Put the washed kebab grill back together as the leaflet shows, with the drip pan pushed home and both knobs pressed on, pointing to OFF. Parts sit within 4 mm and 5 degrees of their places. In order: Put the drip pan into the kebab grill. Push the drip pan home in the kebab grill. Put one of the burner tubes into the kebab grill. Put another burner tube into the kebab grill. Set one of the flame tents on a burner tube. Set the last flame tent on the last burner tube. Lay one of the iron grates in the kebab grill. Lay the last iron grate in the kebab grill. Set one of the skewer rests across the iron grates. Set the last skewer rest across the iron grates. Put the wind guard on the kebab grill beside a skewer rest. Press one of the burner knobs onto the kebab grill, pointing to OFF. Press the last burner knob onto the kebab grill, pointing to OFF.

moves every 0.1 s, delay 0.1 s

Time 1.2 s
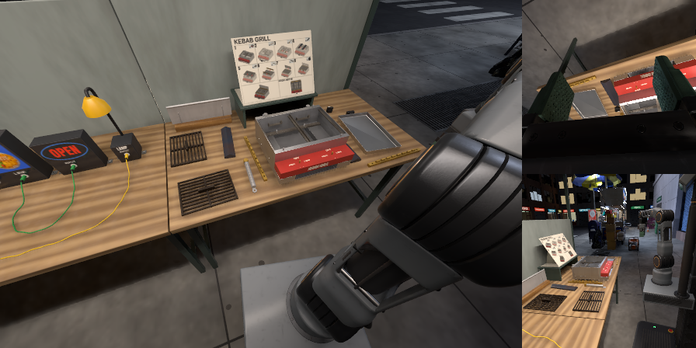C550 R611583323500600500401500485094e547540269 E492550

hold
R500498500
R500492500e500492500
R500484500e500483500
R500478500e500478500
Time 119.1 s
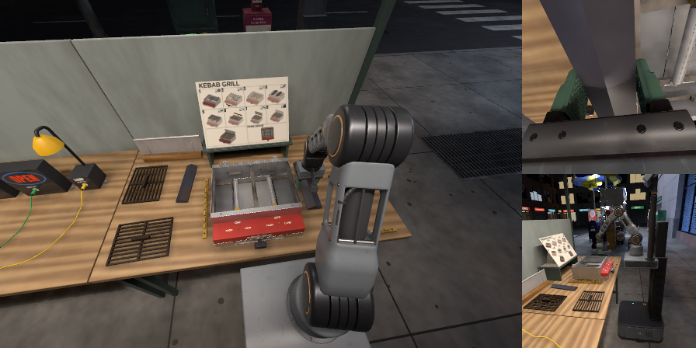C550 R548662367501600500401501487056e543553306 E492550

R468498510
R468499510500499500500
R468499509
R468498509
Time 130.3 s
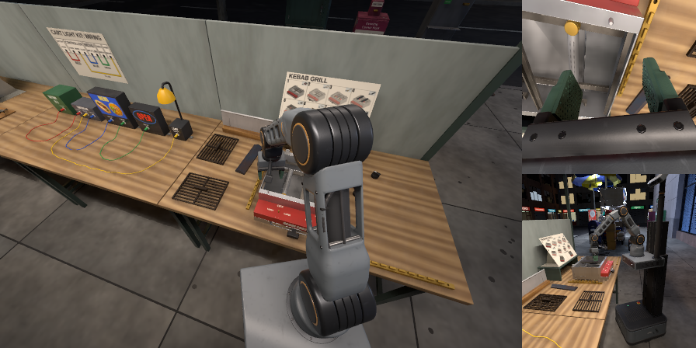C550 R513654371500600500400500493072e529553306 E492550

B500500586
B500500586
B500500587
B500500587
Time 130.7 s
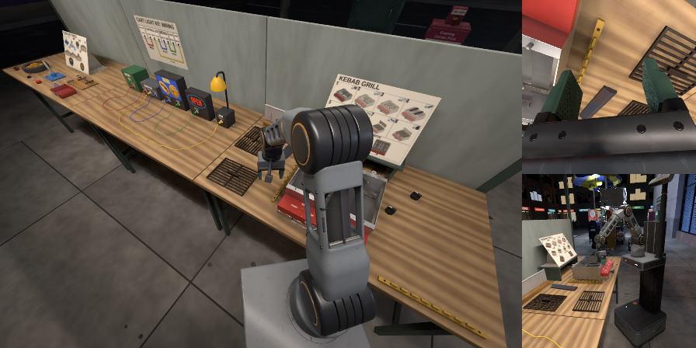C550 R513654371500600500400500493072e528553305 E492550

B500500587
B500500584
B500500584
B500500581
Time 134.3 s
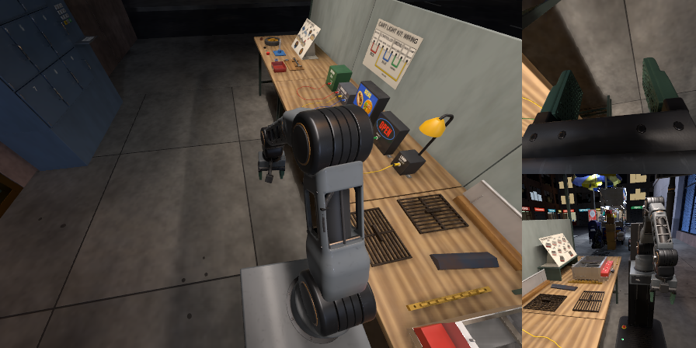C550 R513655370500600500400500493072e530553306 E492550

B502500497
B500500491
B500500483
B501500476
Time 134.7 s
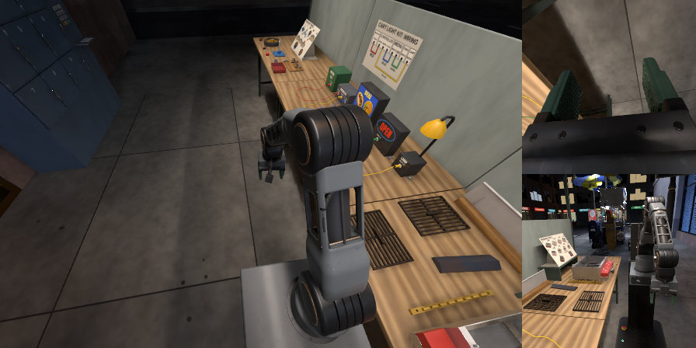C550 R513654371500600500400500493072e530553306 E492550

R501500501 B502500469
B503500462
B503500456
R501500500 B503500451
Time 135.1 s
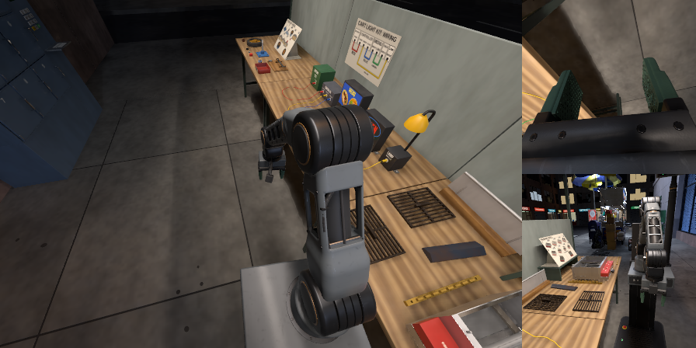C550 R513654371500600500400500493072e530553306 E492550

B504500445
B504500439
B505500435
B505500431
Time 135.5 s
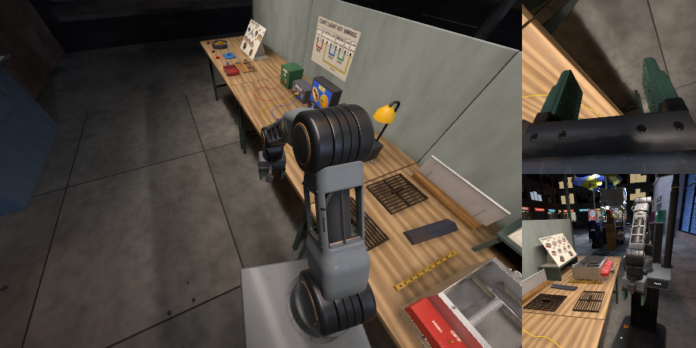C550 R514654371500600500400500493072e530553306 E492550

B505500427
B505500422
R501500500 B506499419
B506499417
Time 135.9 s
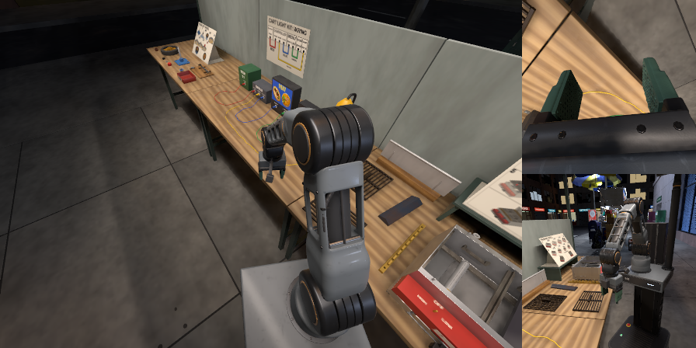C550 R513654371500600500400500493072e530553306 E492550

B506499415
B506499414
B506499414
B506499414
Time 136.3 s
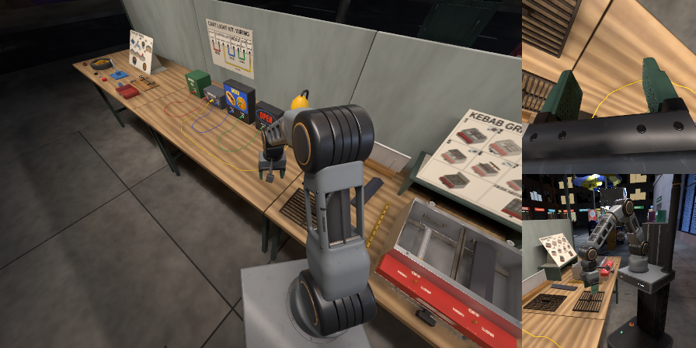C550 R514654371500600500400500493072e530553306 E492550

B506499415
B506499415
B506499418
B506499419
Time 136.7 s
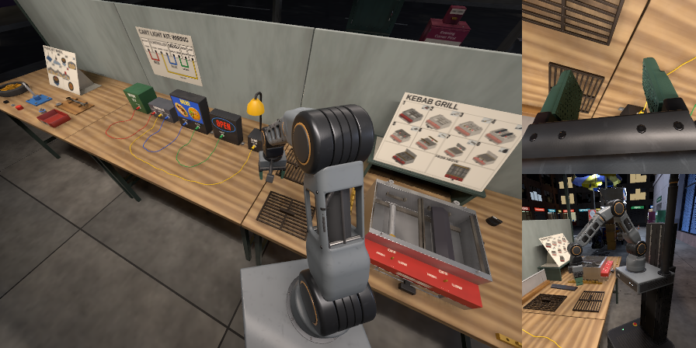C550 R514654371500600500400500493072e532553306 E492550

B505499423
B505500427
B505500430
B505500434
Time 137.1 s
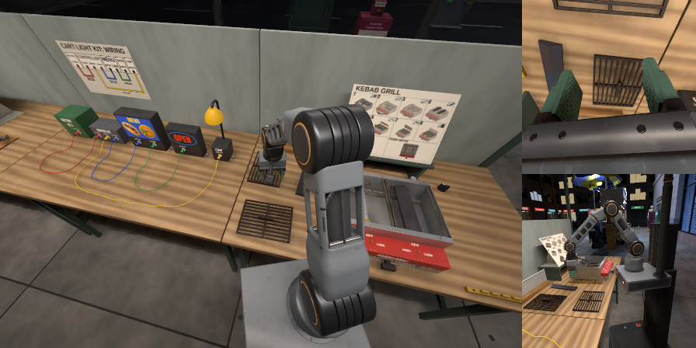C550 R514655371500600500400500493072e531553306 E492550

B504500440
B503500445
B503500451
R499500499 B503500456
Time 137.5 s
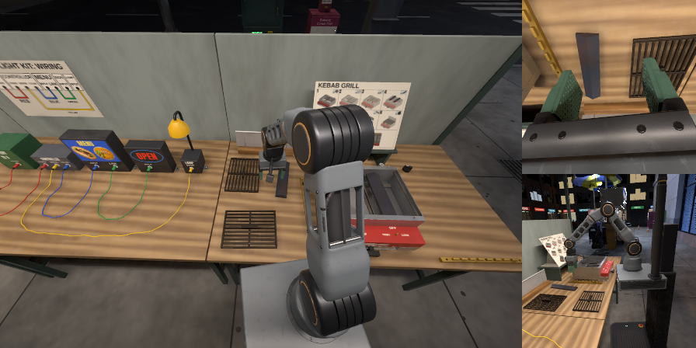C550 R514655371500600500400500493072e531553306 E492550

R499500500 B503500463
B502500470
B502500477
B501500483
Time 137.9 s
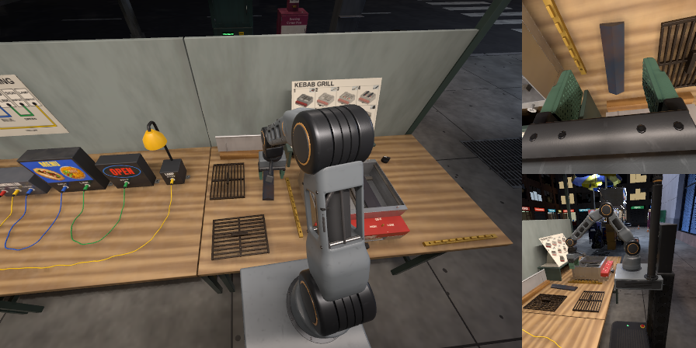C550 R513654371500600500400500493072e530553306 E492550

R499500500 B501500490
hold
hold
hold
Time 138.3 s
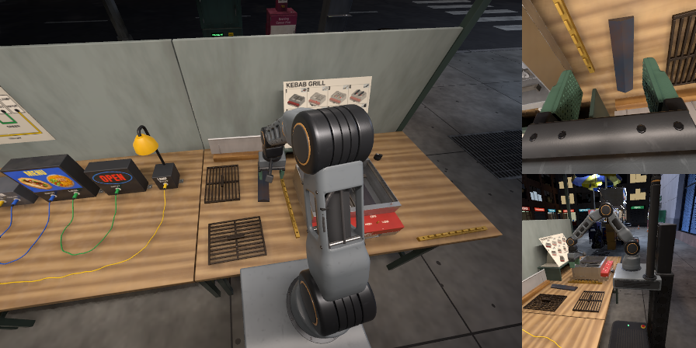C550 R513654371500600500400500493072e530553306 E492550

B500500500
B507500500
B521500499
B533500499
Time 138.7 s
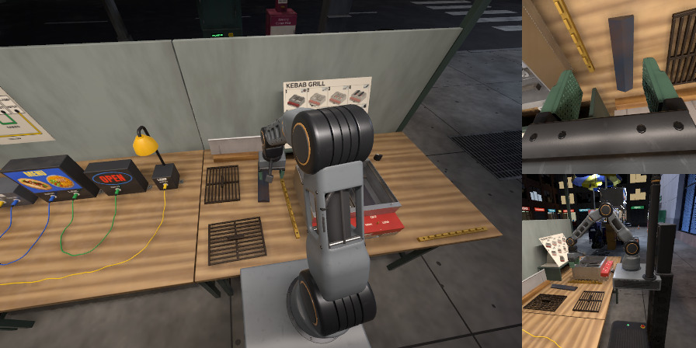C550 R513654371500600500400500493072e530553306 E492550

B533500499
B523500500
hold
hold
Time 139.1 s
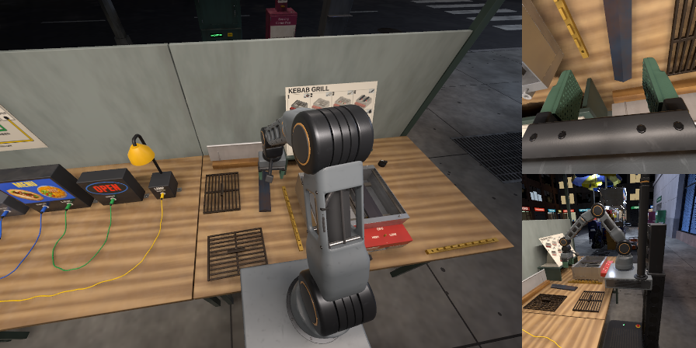C550 R513655370500600500400500493072e530553305 E492550

hold
hold
R499503503
R498506505
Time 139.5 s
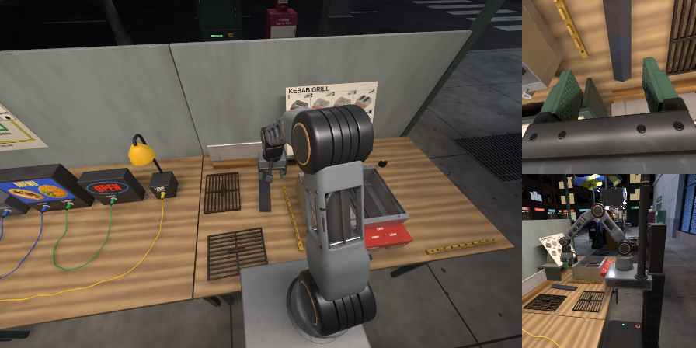C550 R513655371500600500400500493072e530553306 E492550

R497512511500501500500
R495517517500502500500
R494522521500502500500
R493525522500502500500
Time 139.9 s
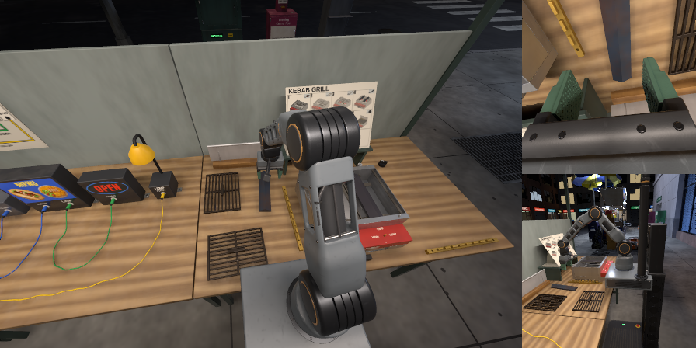C550 R511660376500600500400500495072e528557311 E492550

R493526521501502500500
R494528520
R496531515501501500500
R497533510
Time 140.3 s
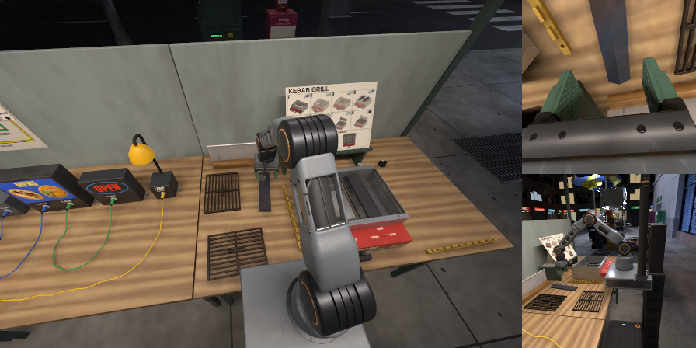C550 R509672385500600500400500498072e525567321 E492550

R498530505
R500525502
R501518501
R501512500
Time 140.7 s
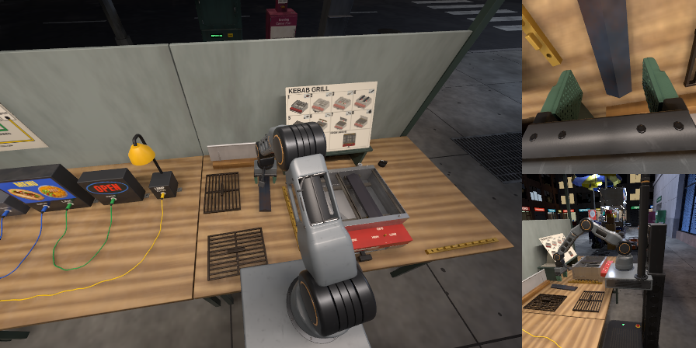C550 R508684387500600500400500498072e524575327 E492550

hold
R500501499
hold
R500500500
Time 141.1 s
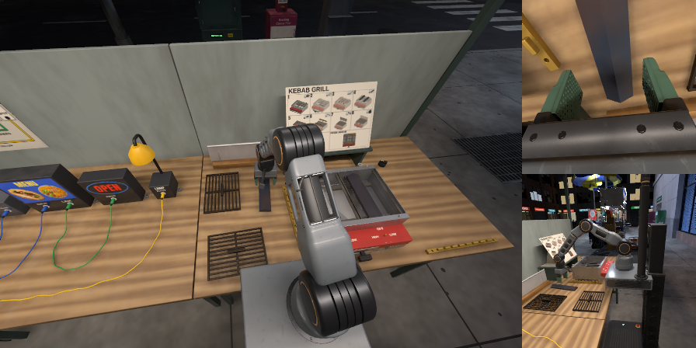C550 R508686387500600500400500498072e524577328 E492550

hold
R500504500
R500509500
R500514500
R500517499
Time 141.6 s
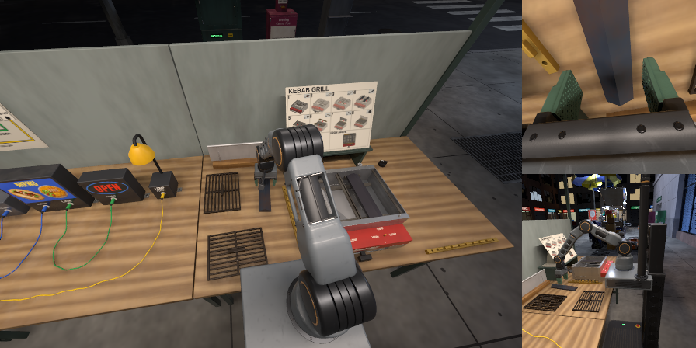C550 R508688387500600500400500498072e523578329 E492550

R500519499
R499519499
R499515500
R499511500
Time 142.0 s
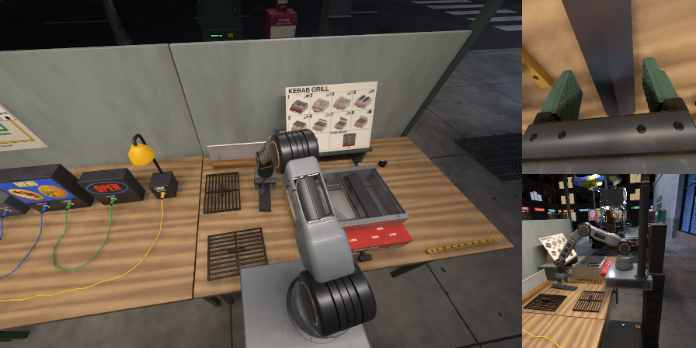C550 R508696387500600500400500498072e523583331 E492550

R500506500
hold
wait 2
R500501500
R501503500
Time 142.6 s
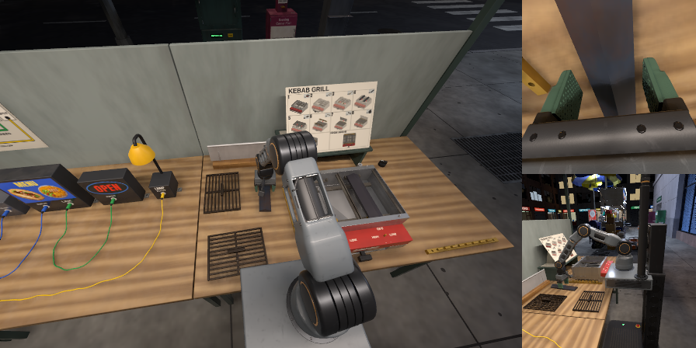C550 R508699387500600500400500498072e522585332 E492550

R501504500
R500504500
R499505500
R499505501
